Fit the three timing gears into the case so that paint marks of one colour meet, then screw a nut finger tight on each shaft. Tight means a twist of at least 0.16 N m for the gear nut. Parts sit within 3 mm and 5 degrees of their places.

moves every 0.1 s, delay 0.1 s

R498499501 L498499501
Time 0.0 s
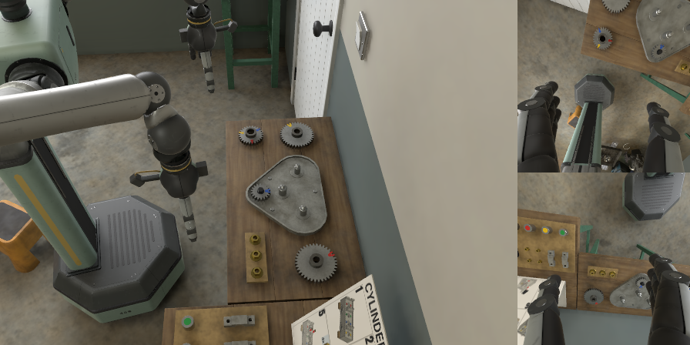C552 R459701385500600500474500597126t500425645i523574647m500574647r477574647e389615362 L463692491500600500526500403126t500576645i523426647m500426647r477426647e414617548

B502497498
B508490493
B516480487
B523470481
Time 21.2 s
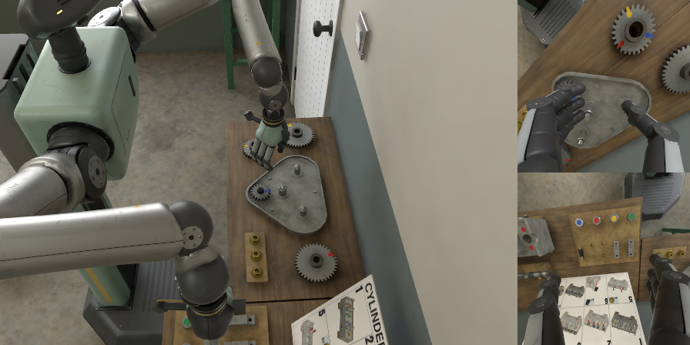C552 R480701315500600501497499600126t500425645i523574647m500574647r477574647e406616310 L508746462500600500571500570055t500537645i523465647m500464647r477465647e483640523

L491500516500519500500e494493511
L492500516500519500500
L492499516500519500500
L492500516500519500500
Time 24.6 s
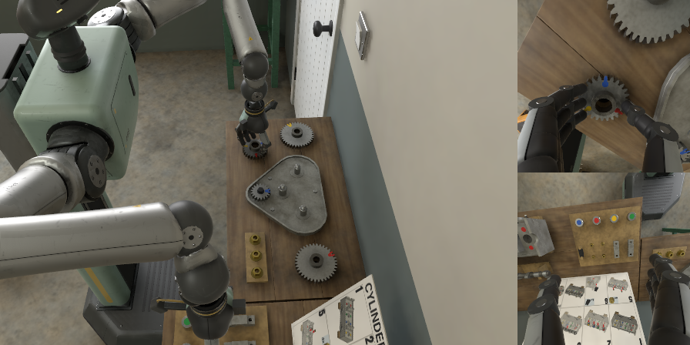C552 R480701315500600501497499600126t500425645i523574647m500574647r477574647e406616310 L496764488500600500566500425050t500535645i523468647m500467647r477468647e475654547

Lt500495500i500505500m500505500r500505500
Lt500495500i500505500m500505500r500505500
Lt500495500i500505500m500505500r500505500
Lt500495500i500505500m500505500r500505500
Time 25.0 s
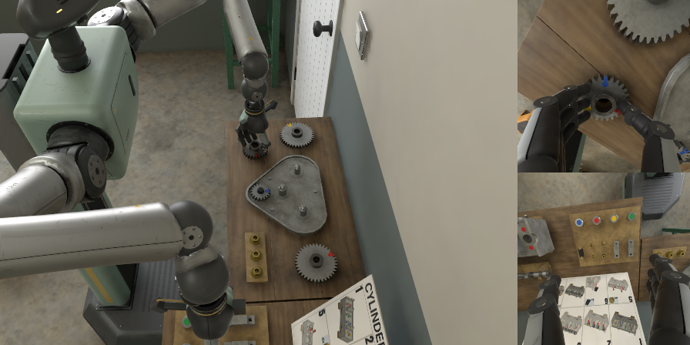C552 R480701315500600501497499600126t500425645i523574647m500574647r477574647e406616310 L496764488500600500566500425038t500529645i523474647m500473647r477474647e475654547

Lt500495500i500505500m500505500r500505500
Lt500499500i500505500m500501500r500505500
Li500505500r500505500
Li500505500r500505500
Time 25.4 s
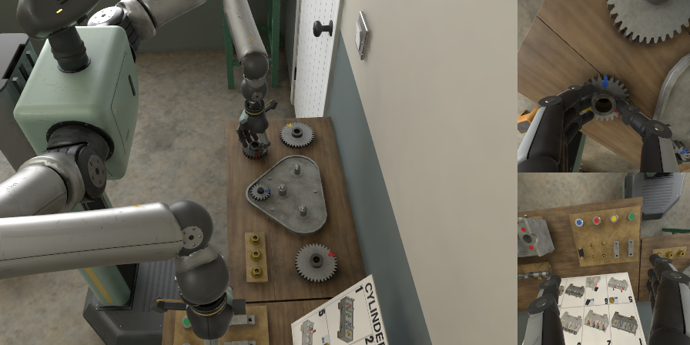C552 R480701315500600501497499600126t500425645i523574647m500574647r477574647e406616310 L496764488500600500566500425036t500527645i523480647m500474647r477480647e475654547

Li500505500r500505500
Li500505500r500505500
Li500505500r500505500
Li500505500r500505500
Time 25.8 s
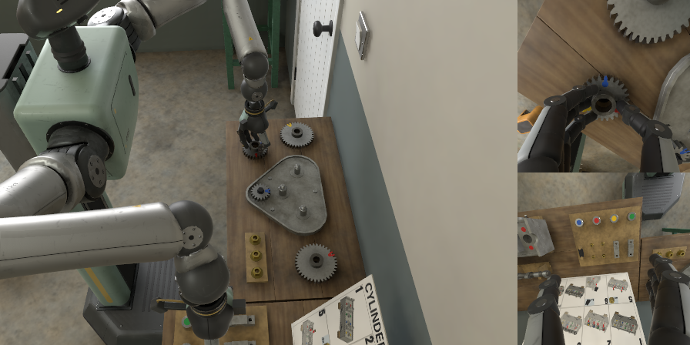C552 R480701315500600501497499600126t500425645i523574647m500574647r477574647e406616310 L496764488500600500566500425036t500528645i523485647m500474647r477485647e475654547

Li500506500r500505500
Li500506500r500506500
Li500506500r500500499
Li500506499
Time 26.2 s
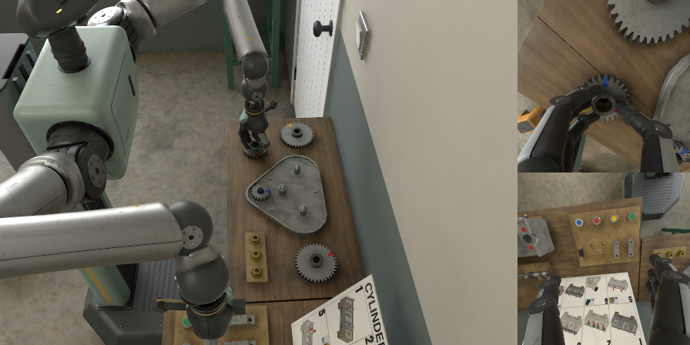C552 R480701315500600501497499600126t500425645i523574647m500574647r477574647e406616310 L496764488500600500566500425036t500528645i523491648m500474647r477489647e475654547

Lt500493498i500504498m500505499r500505498
L499498501t500481493i500509495m500511497r500511496
L499496501t500476491i500511494m500513496r500514495
L499492500t500476491m500514496
L499488500t500474489i500511495m500516495r500512495
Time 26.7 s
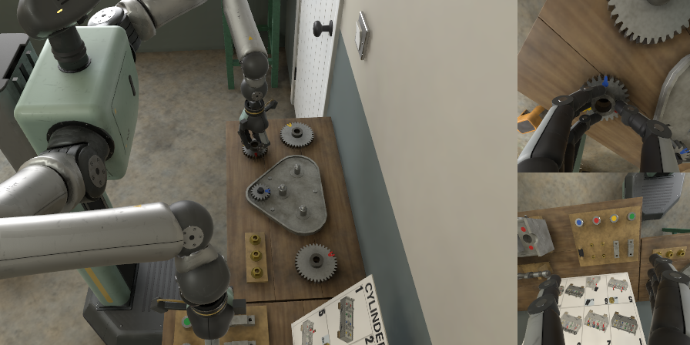C552 R480701315500600500497500600126t500425645i523574647m500574647r477574647e406616310 L496763488500600500566501425032t500525644i523494646m500475647r477492646e474653548

L499486501t500472487i500512494m500519493r500513494
L499485501t500471487i500513494m500520493r500514494
L499486500i500512494
L499490500
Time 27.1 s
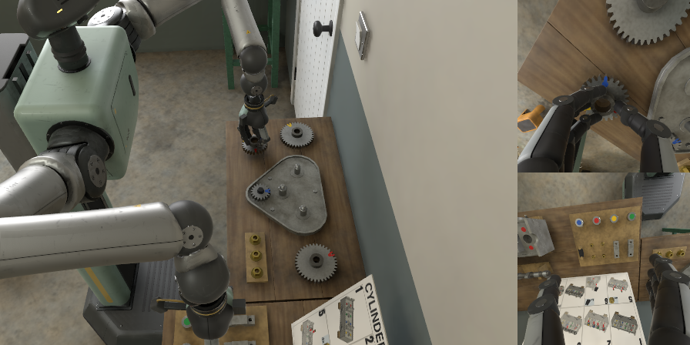C552 R480701315500600500497500600126t500425645i523574647m500574647r477574647e406616310 L496758488500600500566500425032t500524644i523495645m500475647r477492646e473650548

L499493500
hold
hold
Li500510495
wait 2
L499497501500498499500
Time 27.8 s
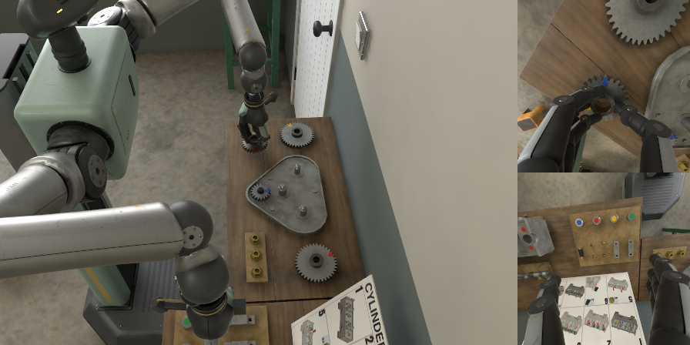C552 R480701315500600500497500600126t500425645i523574647m500574647r477574647e406616310 L496756488500600500566500425032t500524644i523495645m500474647r477492646e473649548

L499495501500496500500
L499493501500494500500
L499492500500493500500
L499492500500492500500i500510496m500521493r500515493
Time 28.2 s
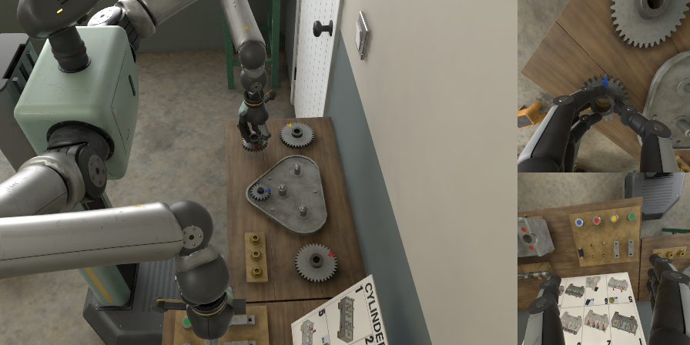C552 R480701315500600500497500600126t500425645i523574647m500574647r477574647e406616310 L496755488500600500572500431032t500524644i523495645m500474647r477492646e472649549

L500491499500491500500
L500490498500490500500
L500489496500488500500
L501489495500487500500
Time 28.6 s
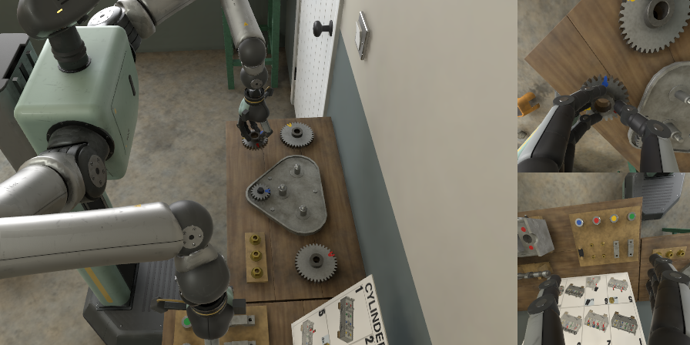C552 R480701315500600500497500600126t500425645i523574647m500574647r477574647e406616310 L496751487500600500582501443032t500524644i523495646m500475647r477492646e472648549

L502490493500485500500
L503489491500484500500e504495492
L503490490500483501500
L504491489499482501500
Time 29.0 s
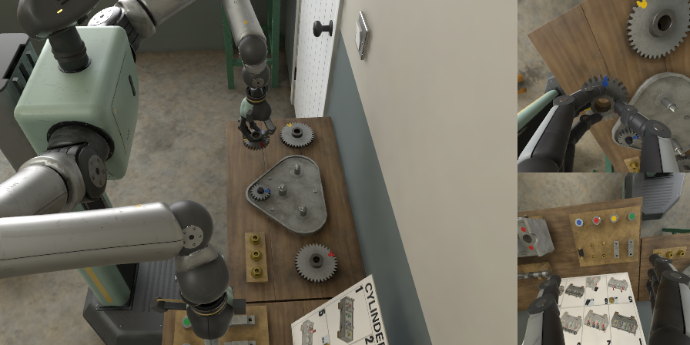C552 R480701315500600500497500600126t500425645i523574647m500574647r477574647e406616310 L498748483499600500593501464032t500524644i523495646m500475647r477492646e474646546

L504492488499482500500
L505492488500482500500
L505493488500482500500
L505494487500482500500e507498488
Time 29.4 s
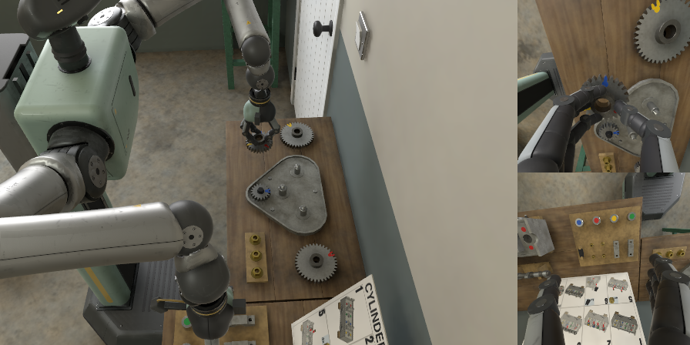C552 R480701315500600500497500600126t500425645i523574647m500574647r477574647e406616310 L500745477499600499600501492032t500524644i523495646m500475647r477492646e477646542

L504496488500482500500i500509496m500521492
L505496488499481500500
L505496488499481501500e506497488
L505496487500482500500e505489484
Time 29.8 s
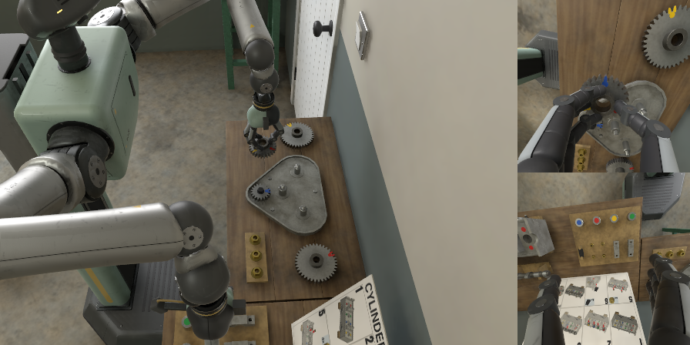C552 R480701315500600501497499600126t500425645i523574647m500574647r477574647e406615310 L503744472498600499598503520032t500524644i523495646m500474647r477492646e479646537

L505496487500482500500
L504496487499482500500
L505496488499482500500e505501489
L506497488499482500500
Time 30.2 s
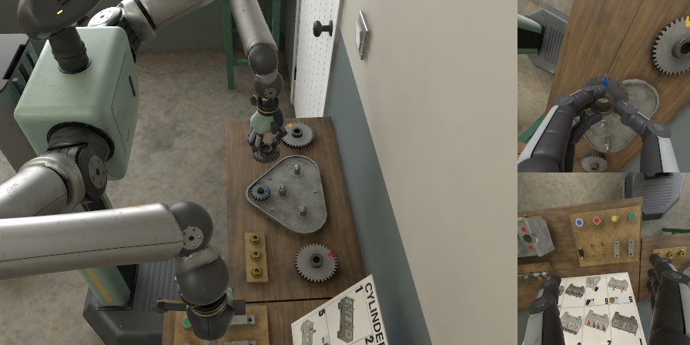C552 R480701315500600500497499600126t500425645i523574647m500574647r477574647e406616310 L505744465498600498589503546032t500524644i523495646m500474647r477492646e481644531

L506498488499482500500
L505498487500481500500
L505498487500481500500
L505498487499482500500
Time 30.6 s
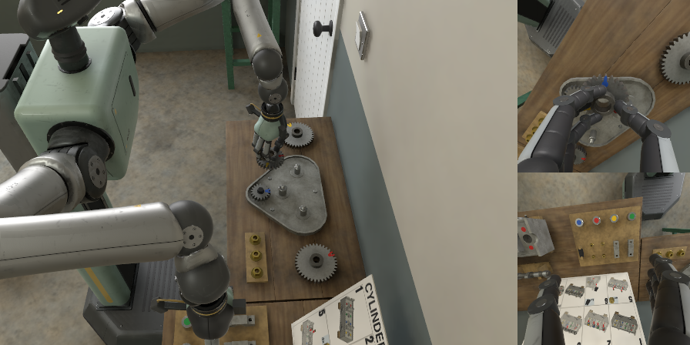C552 R480701315500600500497500600126t500425645i523574647m500574647r477574647e406616310 L508743459499600497572503570032t500524644i523495646m500474647r477492646e484646526

L505499489499482500500t500472488i500508497m500522492
L505499488499482500500e505501486
L506499487500482499500e504493483
L506499487500482499500e503494483
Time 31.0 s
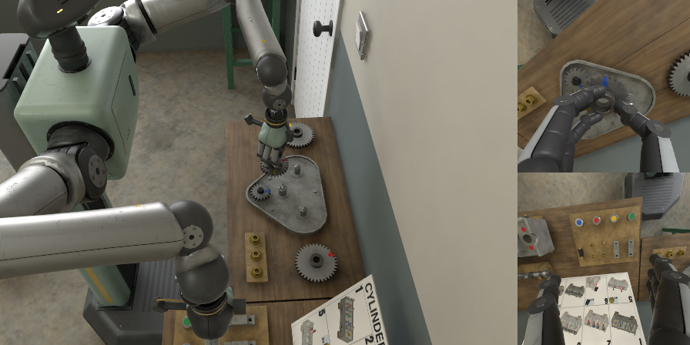C552 R480701315500600500497500600126t500425645i523574647m500574647r477574647e406615310 L511744454500600496550504586032t500524644i523494646m500474647r477492646e486647521

L505499488499482500500
L504499489499482500500
L504500491499483500500
L504501491499485500500
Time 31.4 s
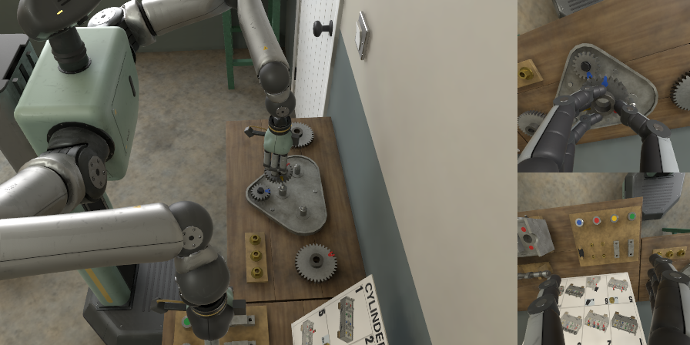C552 R480701315500600500497500600126t500425645i523574647m500574647r477574647e406616310 L514745448501600495525504597032t500524644i523494646m500474647r477492646e487648516

L503501491500487499500
L502501492500488499500
L502501493499489500500e502503491
L502502495499490500500
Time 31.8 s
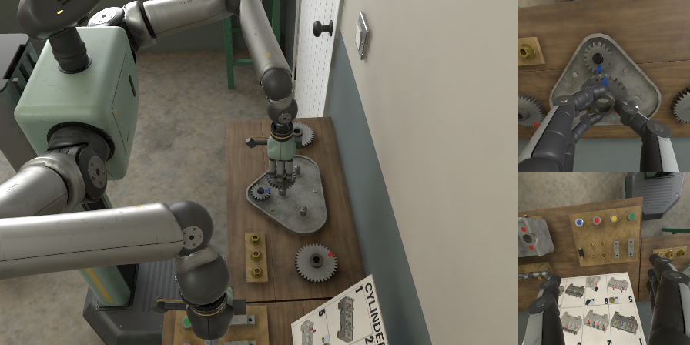C552 R480702315500600501497499600126t500425645i523574647m500574647r477574647e406616310 L515747444502600495506505600032t500524644i523494646m500474647r477493646e488650513

L501502497500491499500
L501502498500493499500
L500501499500495500500
L499501499500496500500
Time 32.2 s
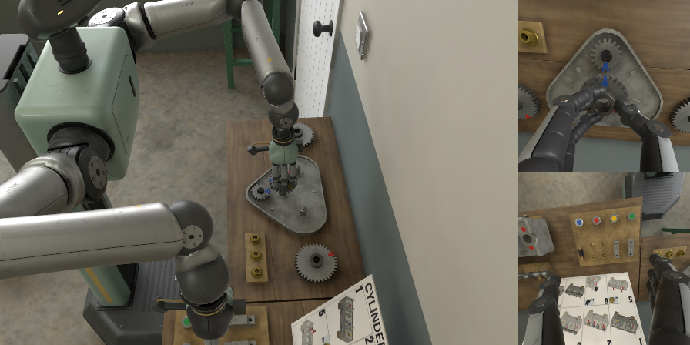C552 R480701315500600500497500600126t500425645i523574647m500574647r477574647e406616310 L516748443503600496495505600032t500524644i523494646m500474647r477493646e489652511

L499500500500497500500
hold
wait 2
L499497501
Lt500473488i500508497m500523491r500515492
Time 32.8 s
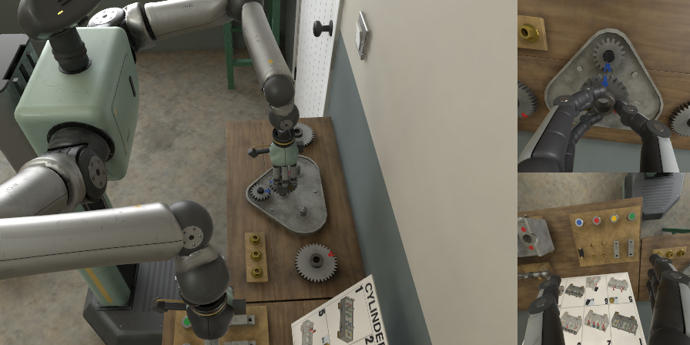C552 R480701315500600501497499600126t500425645i523574647m500574647r477574647e406616310 L516749443502600496492504600032t500524644i523494646m500474647r477493646e489653511

L499497501
L499497502
hold
hold
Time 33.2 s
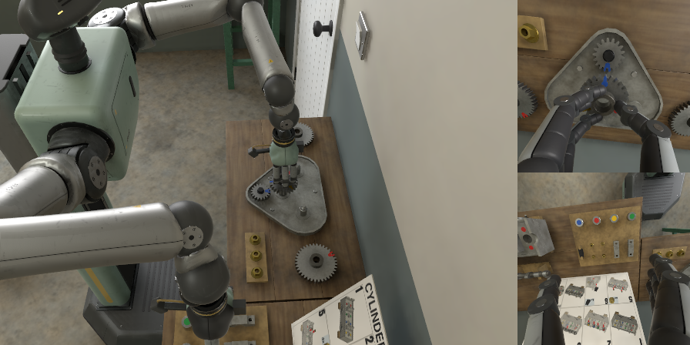C552 R480701315500600501497499600126t500425645i523574647m500574647r477574647e406616310 L516749443503600496492504600032t500524644i523494646m500475647r477493645e489653511

hold
L498499501
L498500501499500501500
L498502501499501501500
L499503501499501501500
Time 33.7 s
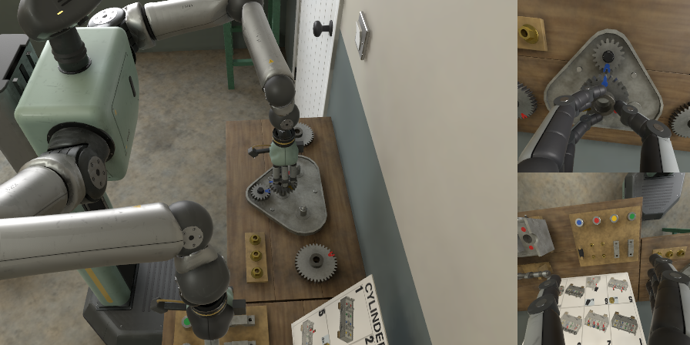C552 R480701315500600501497499600126t500425645i523574647m500574647r477574647e406616310 L516750443502600495493505600032t500524644i523494646m500475647r477493645e489653511

L499504501499501502500
L499503501499501502500
L499502501
L499501501500501501500
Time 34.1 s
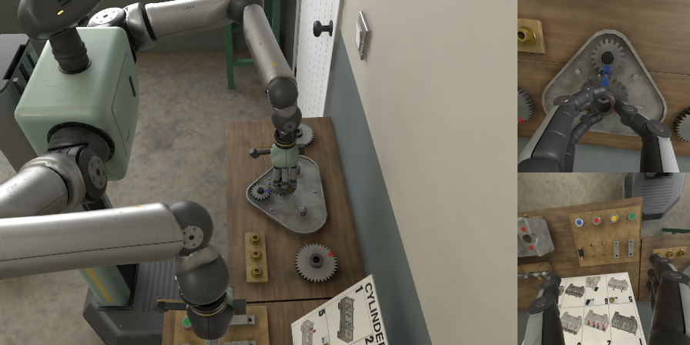C552 R480702315500600501497499600126t500425645i523574647m500574647r477574647e406616310 L516752443499600494494506600032t500524644i523494646m500475647r477493645e489655511

L499500501
hold
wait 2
L499498501
L499499501
